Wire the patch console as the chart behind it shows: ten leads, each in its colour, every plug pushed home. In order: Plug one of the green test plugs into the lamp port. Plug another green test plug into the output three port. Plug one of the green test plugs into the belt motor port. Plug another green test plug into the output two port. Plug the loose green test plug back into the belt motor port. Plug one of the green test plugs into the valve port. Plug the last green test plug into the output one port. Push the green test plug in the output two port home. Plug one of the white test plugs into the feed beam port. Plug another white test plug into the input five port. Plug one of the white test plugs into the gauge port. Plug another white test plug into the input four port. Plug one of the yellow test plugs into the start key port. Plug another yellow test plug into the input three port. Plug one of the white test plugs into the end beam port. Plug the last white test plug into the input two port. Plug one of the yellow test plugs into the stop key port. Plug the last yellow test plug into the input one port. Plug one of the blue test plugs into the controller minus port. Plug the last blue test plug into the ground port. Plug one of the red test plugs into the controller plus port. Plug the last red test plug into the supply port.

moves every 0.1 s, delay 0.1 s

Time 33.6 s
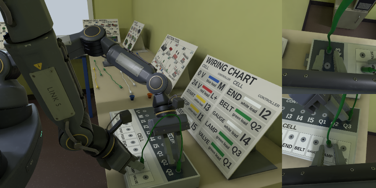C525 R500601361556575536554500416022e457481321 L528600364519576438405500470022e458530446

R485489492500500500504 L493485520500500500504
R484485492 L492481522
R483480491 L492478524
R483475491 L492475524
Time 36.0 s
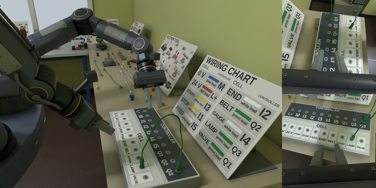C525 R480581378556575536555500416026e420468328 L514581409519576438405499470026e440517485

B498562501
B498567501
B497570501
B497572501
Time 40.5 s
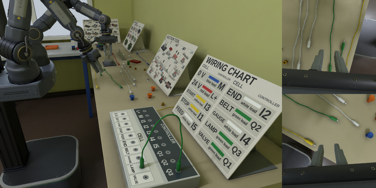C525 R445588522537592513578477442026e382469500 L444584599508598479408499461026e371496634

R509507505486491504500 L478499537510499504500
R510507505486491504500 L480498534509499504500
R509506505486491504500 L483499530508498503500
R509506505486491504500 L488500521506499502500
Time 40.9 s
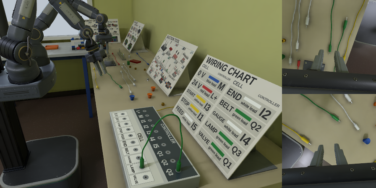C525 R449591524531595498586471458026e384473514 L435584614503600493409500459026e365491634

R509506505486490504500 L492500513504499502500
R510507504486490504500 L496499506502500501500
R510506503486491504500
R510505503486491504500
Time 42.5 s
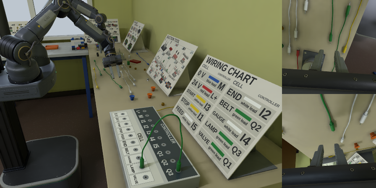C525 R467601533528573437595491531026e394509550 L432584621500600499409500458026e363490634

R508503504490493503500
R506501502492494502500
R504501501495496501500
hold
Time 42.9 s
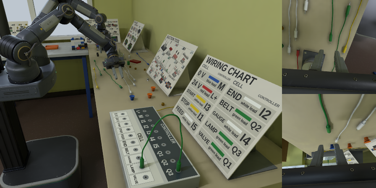C525 R470602535531566431592499540026e395514553 L432584621500600499409500458026e363490634

hold
hold
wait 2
L500499498
R500500498
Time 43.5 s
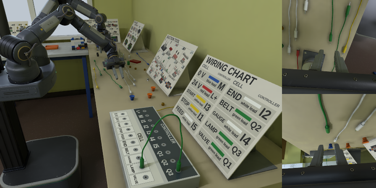C525 R470602535532564430591500541026e395515553 L432584621500600499409500458026e363490634

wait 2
R499499499
R499499499500500500503
R499501499
R500504498
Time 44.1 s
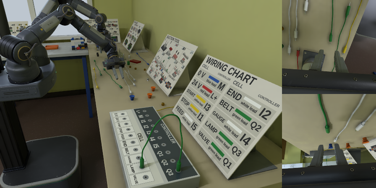C525 R471602535532564430591500541026e395515553 L432584621500600499409500458026e363490634

R500509497
R499512497500500500495
R499515498500499500500
R500516498
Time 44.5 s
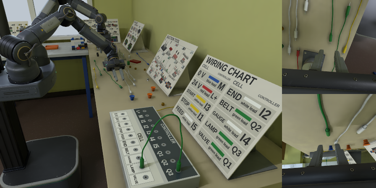C525 R471606534532564430591500542029e396518554 L432584621500600499409500458026e363490634

R500516498e502514504
R500513499
R499509499
R499506499
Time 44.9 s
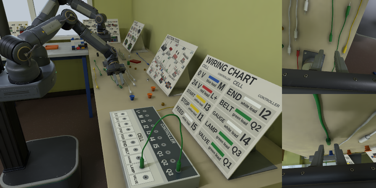C525 R471612534532564430591500542024e397522555 L432585621500600499409500458026e363490634

R499504499
R499502499
R499501499
hold
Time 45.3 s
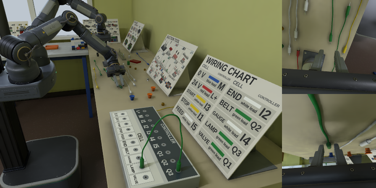C525 R471614534532564430591500542024e397523556 L432584621500600499409500458026e363490634

hold
hold
R499499499500500500476
hold
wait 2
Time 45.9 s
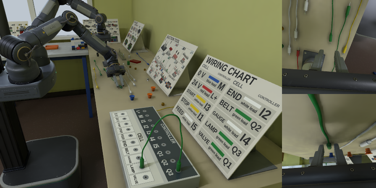C525 R470614534532564430591500542023e397523556 L432584621500600499409500458026e363490634

hold
hold
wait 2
R499497500
R499495501
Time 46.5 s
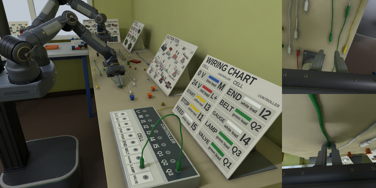C525 R470614534532564430591500542010e397523556 L432584621500600499409500458026e363490634

R498490502501500500500
R496487503502500501500
R495486505505500502500
R495489505508501502500
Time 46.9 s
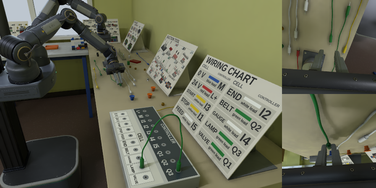C525 R469610536531567433591500542010e396518554 L432584621500600499409500458026e363490634

R497492505511502503500
R497495505514502505500
R498497506516502506500
R497497505517502506500 L499499498501500500500
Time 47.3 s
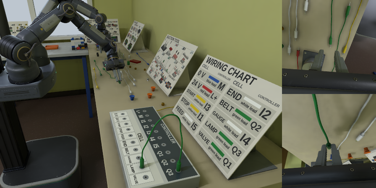C525 R468608539525580445592498540010e399509547 L432584621500600499409500458026e363490634

R496498505517502506500 L499500499502500501500
R496497505517502505500 L499501499503500501500
R496497505516502505500 L499503499506500502500
R496496505516502506500 L499505498508500503500
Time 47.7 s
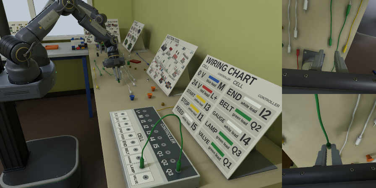C525 R467607541518591463593497537010e403502539 L432585621499600502409500458026e364490633

R496497505517502506500 L499508497510500505500
R497496505517502505500e512487472 L499509498512500505500
R497496505516501505500 L499509498513500505500e522507490
R496495506517501506500 L499509498512500506500
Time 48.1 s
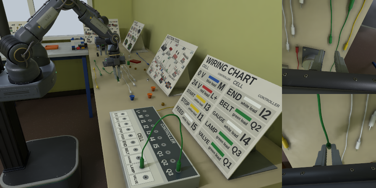C525 R466605544509599487594496533010e409494525 L431589620491598520409500458026e372491628

R496495506517502506500 L499510498512500506500
R496495506517502506500 L499509498513500505500
R495495507517502506500 L499509498513500505500
R496494506517502505500 L499509498513499506500
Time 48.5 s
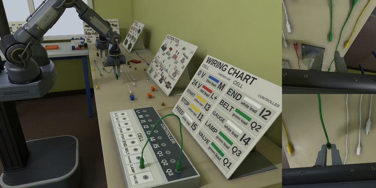C525 R464604547500599511595497530010e414492511 L431593620484592536409500458026e381495623

R496494506516502505500 L500508498512499506500
R496494506517502506500 L499508497512500505500
R497493506517502506500 L499507498512500505500
R498493506517502506500 L498508498513500506500
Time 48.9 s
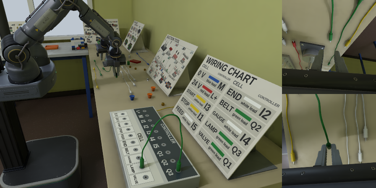C525 R463601549493594534596498526010e419493497 L431597619476582551409500457026e390500615

R497493507516502505500 L498507498513500506500
R496492507516502505500 L498507498512500505500
R496492506515501505500 L498507498511500505500
R498493505513501504500 L499507498509500504500
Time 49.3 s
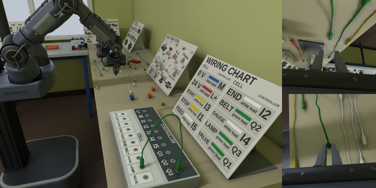C525 R462598552487583554597499524010e423497485 L431600618469570565410500457026e398506607

R499496504509501503500 L499505499507500503500
R498497502506501502500 L499502500
R498498501503500501500 L499501500502500501500
L499500500
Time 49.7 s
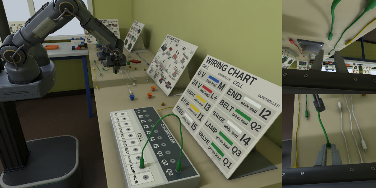C525 R462597553485577562597500523010e425499481 L431601618467565569410500457026e400509604

hold
hold
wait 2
L499500501
R499500501
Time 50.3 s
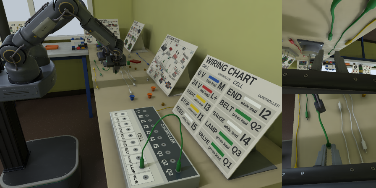C525 R462597553485577562597500523010e425499480 L431602618467564569410500457026e401509604

hold
hold
L498499500
hold
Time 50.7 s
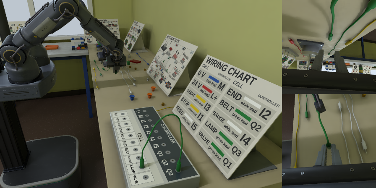C525 R462597554485577562597500523010e425499480 L431602618467564569410500457026e401509604

L499500501500500500503
L499502502
L498506504
L497511505
